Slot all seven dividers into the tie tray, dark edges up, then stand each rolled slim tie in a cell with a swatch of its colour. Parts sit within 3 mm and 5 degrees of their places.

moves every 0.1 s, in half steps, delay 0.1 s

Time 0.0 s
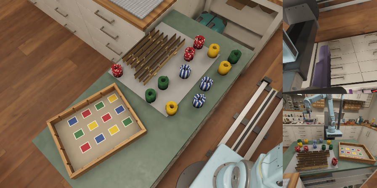C563 R613643351500600500565500576072e580567280

hold
R494502504500496500500
R484506509500492500494
R470510516500484500500
R460514521500478500495
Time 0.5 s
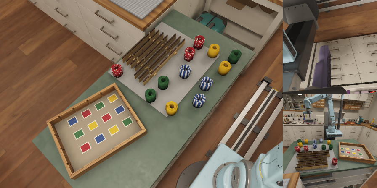C563 R610644353500600500560500580066e580567281

R451518528500474500500
R443522532500470500494
R440522533500468500500
R440520533500468500495
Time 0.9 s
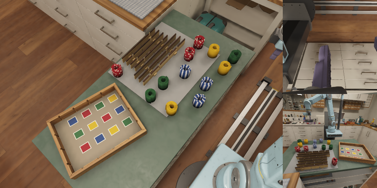C563 R598649359500600500541500591055e578568286

R440520533500468500500
R438520532502468501495
R438522532502468501500
R438522532500468500495
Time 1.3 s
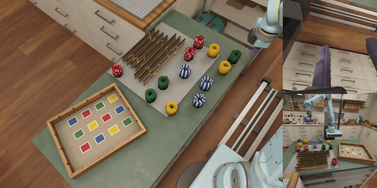C563 R584653366500600500517500598045e576570292

R440522533500468500500
R438520532500468500495
R440520533500470500500
R440522533500470500496
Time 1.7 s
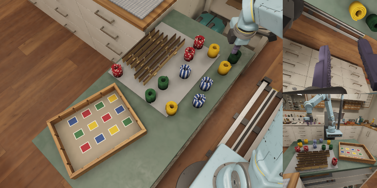C563 R571658374500600500493500600035e573573299

R448520529500472500500
R454516525500474500500
R462512520501480503500
R473510513501486503500
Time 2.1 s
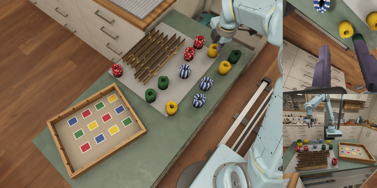C563 R560662379500600500474500597031e571576306

R486506508500492500500
R495502502500498500503
hold
hold
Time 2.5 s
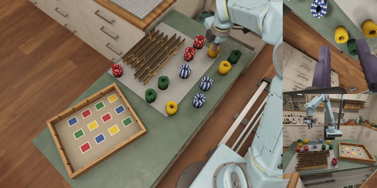C563 R558663380500600500470500596034e570577307

R500500500500500500496
hold
hold
R497502501
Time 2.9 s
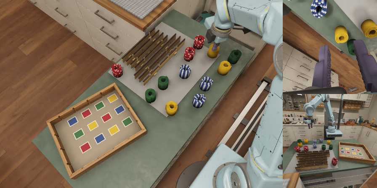C563 R558663380500600500470500596030e570577307

R488510508500496500500
R475522514500490500496
R461534524500484500500
R450544530500478500500
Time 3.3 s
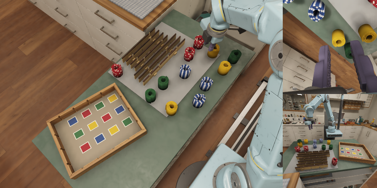C563 R553667383500600500464500593026e569580312

R441552535500476500500
R435558539500474500495
R431560540500472500500
R429560539502472501497
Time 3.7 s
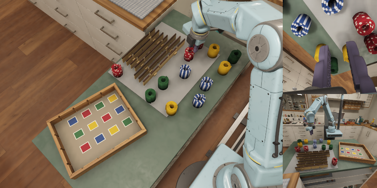C563 R539680392500600499446501584021e563589324

R432558536502474501500
R432558538500474500500
R436562538500474500500
R444566534502478501497
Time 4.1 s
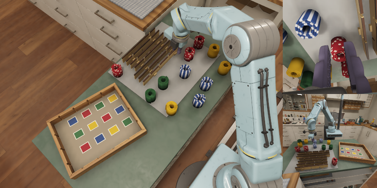C563 R524693400500600499430501571018e555602336

R458564527502486501507
R471558521502492501500
R482546514
R488532508500498500500
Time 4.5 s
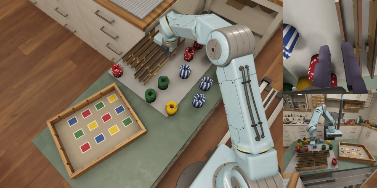C563 R517705405500600500425500566015e550613342

R494516504
hold
hold
hold
R499506502500500500503
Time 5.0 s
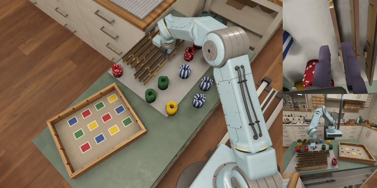C563 R516708405500600500424500565015e549615343

R497514503500500500497
R496522505
R494528504
R497534503
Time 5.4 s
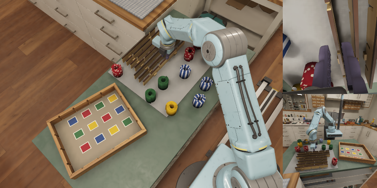C563 R516711406500600500424500565012e548618345

R497536501
R499532502
R499526502
R497520501
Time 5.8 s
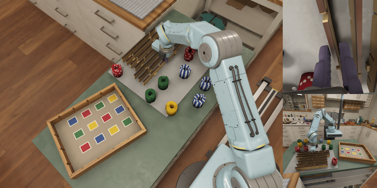C563 R515718407500600500424500565012e547622347

R497514501
hold
hold
R500500500500500500488
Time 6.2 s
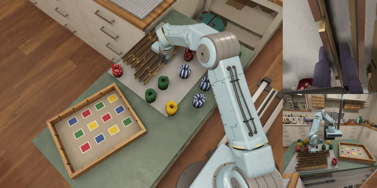C563 R515721407500600500424500565012e547623348

hold
hold
R500500500
hold
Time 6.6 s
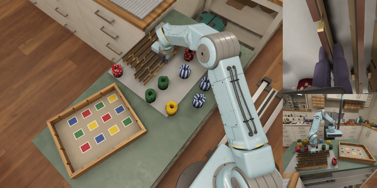C563 R515721407500600500424500565004e547624348

hold
hold
hold
R500482500
R500464500
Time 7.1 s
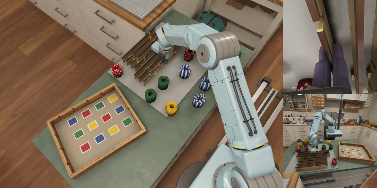C563 R514720407500600500424500565004e547623347

R500442500
R497430497
R488428487
R476438474500502500500
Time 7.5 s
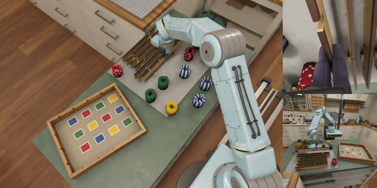C563 R514705406500600500424500566004e548614343

R459460456500504500500
R448480441500506500500
R439494431500508500500
R434500425500508500500
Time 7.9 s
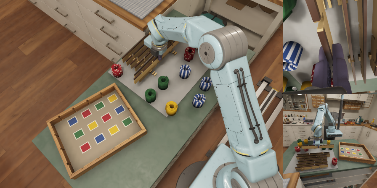C563 R503700393500600500427500569004e542607336

R434500425498506499500
R436498426498506499500
R434500425500508500500
R434500427500508500500
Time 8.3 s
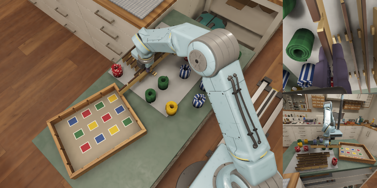C563 R488700377500600500431500573004e534602328

R436500428500508500500
R436500428500506500500
R434500425500506500500
R433500425500508500500
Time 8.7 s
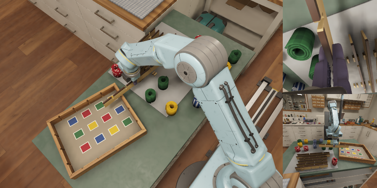C563 R473700361500600500435500576004e525600320

R434500427500508500500
R432500427500506500500
R434500427500506500500
R436500426500508500500
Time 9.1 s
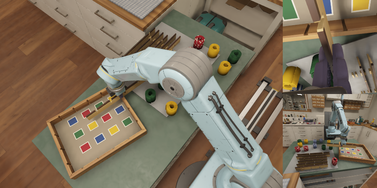C563 R459700344500600500440500580004e515600311

R434500425499508502500
R434500427499506502500
R436502428500506500500
R439506429500506500500
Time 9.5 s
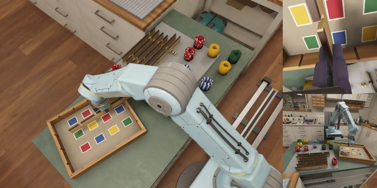C563 R444700328500600500444500583004e506603302

R450520440500504500500
R462530455
R473528470
R483522478
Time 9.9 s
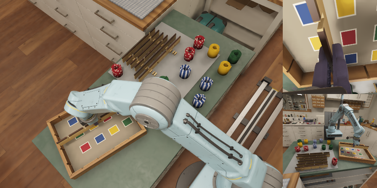C563 R435705318500600500446500584004e499608297

R491512490
R497504497
hold
hold
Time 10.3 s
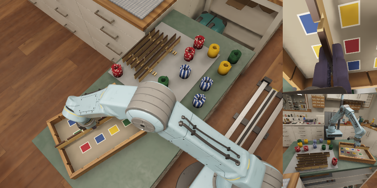C563 R434707316500600500446500584004e498609297

R501502503
R501504503
R502506501498502499500
R500506500
R500508500
